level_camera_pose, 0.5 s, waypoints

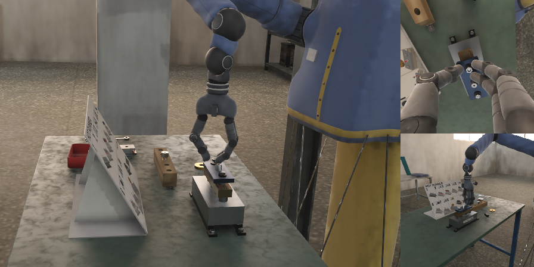R 61 447 1298, 0 100 0, 99 0 -15, 15, tips 0 -20 177, 15 18 178, -15 18 178. Base. Camera 604, 2 29 96, 100 -5 0
R515612574500600500599500485015t500500500i500500500m500500500 B500500500

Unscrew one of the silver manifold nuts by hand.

R516612575500600499553500415007t500505500i500496501m500496501
